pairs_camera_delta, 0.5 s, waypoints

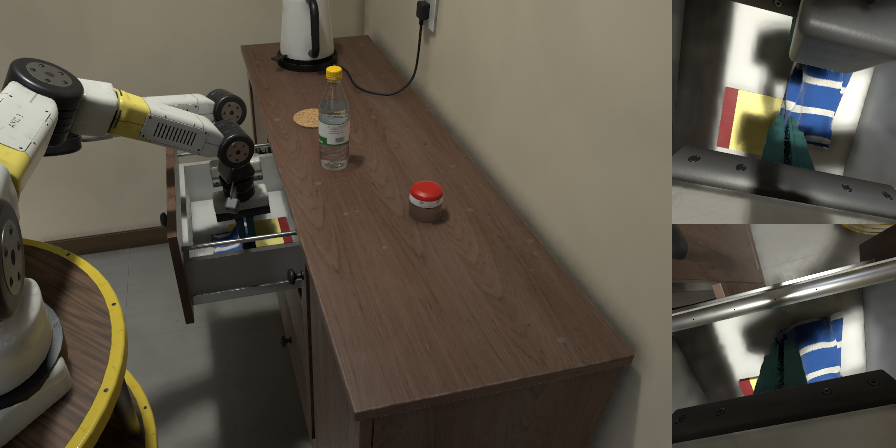R -190 48 1301, 5 78 63, -97 18 -15, 4. L -212 -16 1376, 9 87 48, -97 17 -14, 4. Camera 884, 0 -80 -60

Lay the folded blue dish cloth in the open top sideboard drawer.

R: position x=+18 y=+17 z=+16 rotation rx=+0.2 ry=+0.8 rz=-1.3 grip=-4 | L: position x=+17 y=+14 z=+16 rotation rx=+0.4 ry=+0.6 rz=-0.8 grip=-4
